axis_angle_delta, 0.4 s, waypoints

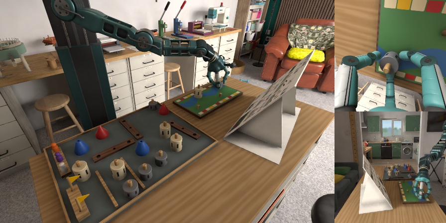R 352 647 37, 4 28 -96, -12 -95 -28, 44, tips 0 -31 152, 27 15 152, -25 15 152. Base. Camera 1065 2 470, -76 35 -56, 43 90 -2

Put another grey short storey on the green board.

position: 0.0 -0.1 0.6; rotation: 0.99 -0.13 0.02 0.2; gripper: 5.0; thumb: 0.0 -0.2 0.0; index: 0.2 0.1 0.0; middle: -0.4 0.2 0.0
